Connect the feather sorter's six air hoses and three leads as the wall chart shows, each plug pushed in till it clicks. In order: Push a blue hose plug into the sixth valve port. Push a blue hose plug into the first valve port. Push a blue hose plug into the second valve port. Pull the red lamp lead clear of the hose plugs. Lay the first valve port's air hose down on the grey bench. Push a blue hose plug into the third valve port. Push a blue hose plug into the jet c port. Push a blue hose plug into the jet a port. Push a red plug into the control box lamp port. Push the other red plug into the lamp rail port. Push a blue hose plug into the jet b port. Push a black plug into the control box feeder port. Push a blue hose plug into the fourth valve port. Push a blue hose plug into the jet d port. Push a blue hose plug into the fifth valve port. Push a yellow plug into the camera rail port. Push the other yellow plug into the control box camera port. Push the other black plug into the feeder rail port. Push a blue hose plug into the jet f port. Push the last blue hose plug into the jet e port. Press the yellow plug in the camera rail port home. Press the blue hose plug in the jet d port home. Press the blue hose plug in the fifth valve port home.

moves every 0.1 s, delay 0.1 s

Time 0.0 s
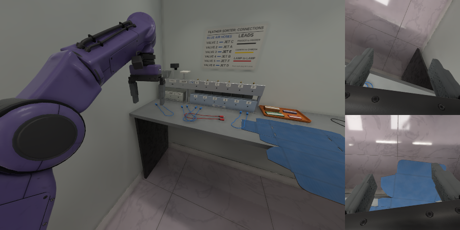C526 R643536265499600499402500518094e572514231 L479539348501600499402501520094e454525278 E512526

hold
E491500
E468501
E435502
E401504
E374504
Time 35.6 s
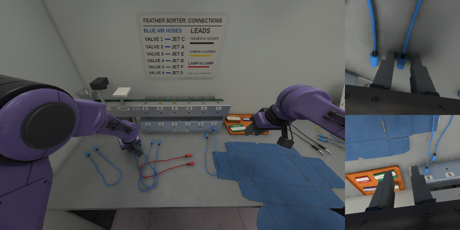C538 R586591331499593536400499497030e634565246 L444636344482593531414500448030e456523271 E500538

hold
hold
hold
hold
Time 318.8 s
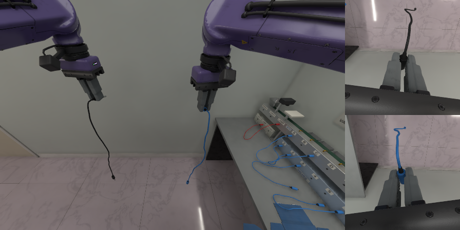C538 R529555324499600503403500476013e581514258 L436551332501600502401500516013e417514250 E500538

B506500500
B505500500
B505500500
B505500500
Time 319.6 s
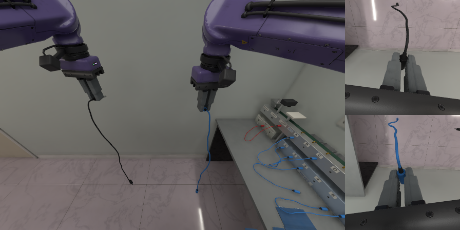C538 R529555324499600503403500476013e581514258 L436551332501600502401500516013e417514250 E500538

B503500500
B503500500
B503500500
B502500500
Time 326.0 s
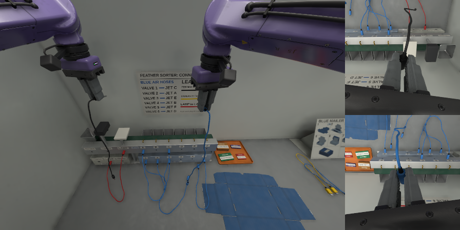C538 R529556324499600502403500476013e581514257 L436551333501600502401500516013e417514250 E500538

hold
hold
hold
hold
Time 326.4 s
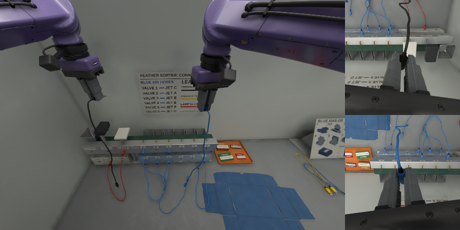C538 R529555324499600503403500476013e581514258 L436551333501600502401500516013e417514250 E500538

L500500500
hold
hold
hold
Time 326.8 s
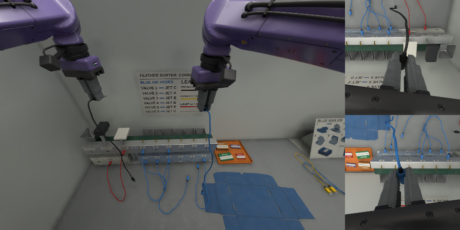C538 R529555324499600503403500476013e581514258 L436551333501600502401500516013e417515250 E500538

B500500500
hold
hold
hold
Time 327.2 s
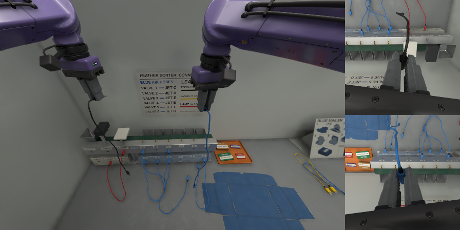C538 R529555324499600503403500476013e581514258 L436551333501600502401500516013e417515250 E500538

hold
hold
hold
hold
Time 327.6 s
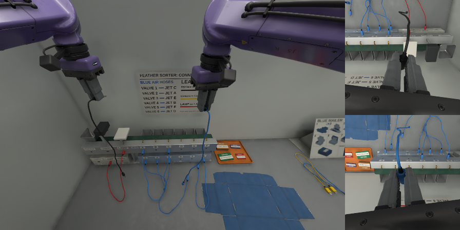C538 R529555324499600503403500476013e581514258 L436551333501600502401500516013e417515250 E500538

hold
hold
hold
hold
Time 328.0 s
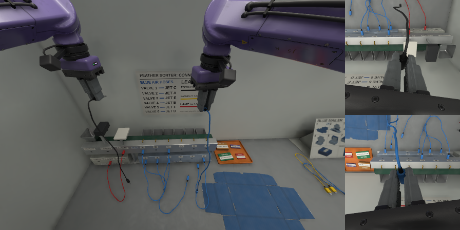C538 R529555324499600503403500476013e581514258 L436551333501600502401500516013e417515250 E500538

hold
hold
hold
hold
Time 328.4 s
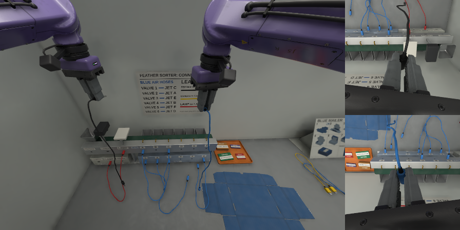C538 R529555324499600503403500476013e581514258 L436551333501600502401500516013e417515250 E500538

hold
hold
hold
hold
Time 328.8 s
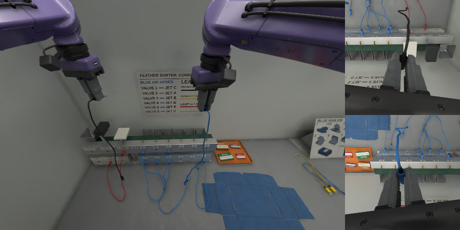C538 R529555324499600503403500476013e581514258 L436551333501600502401500516013e417515250 E500538

hold
hold
hold
hold
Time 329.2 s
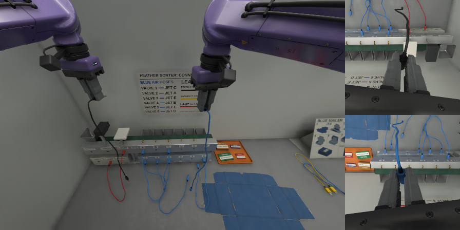C538 R529555324499600503403500476013e581514258 L436551333501600502401500516013e417515250 E500538

hold
hold
hold
hold
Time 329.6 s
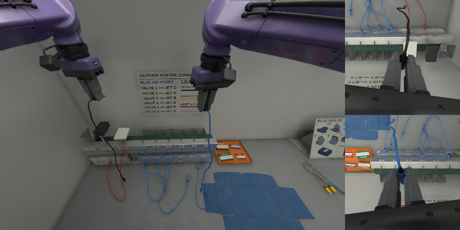C538 R529555324499600503403500476013e581514258 L436551333501600502401500516013e417515250 E500538

hold
hold
hold
hold
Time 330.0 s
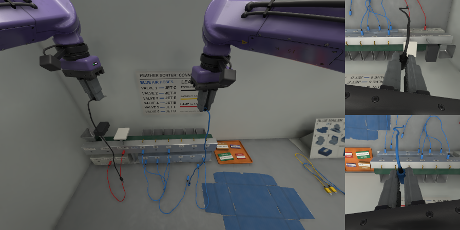C538 R529555324499600503403500476013e581514258 L436551333501600502401500516013e417515250 E500538

hold
hold
hold
hold
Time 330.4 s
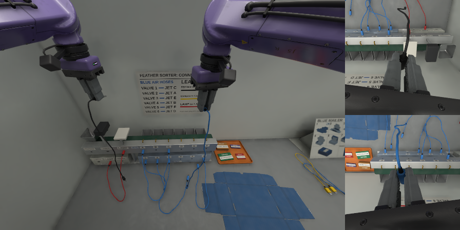C538 R529555324499600503403500476013e581514258 L436551333501600502401500516013e417515250 E500538

hold
hold
hold
hold
